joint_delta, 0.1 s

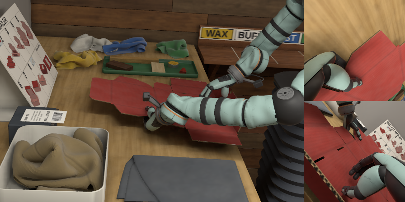R joints 34 19 -61 118 25 -107 95, 393 17 42, 19 4 -98, 96 21 19, 25, tips 13 19 104, 18 57 105, 4 57 105. L joints 49 41 -52 68 122 -44 112, 599 103 52, 27 -96 3, -21 -3 98, 0, tips 11 -35 104, 14 -44 104, 2 -44 105. Torso joints 261. Base. Camera 615 1386 645, -2 -92 -40, -100 -1 7

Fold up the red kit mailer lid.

R503507488485488524505492t500503500i500495500m500495500 L499500502500500501496500t504471484i502516492m503514492 B500500500
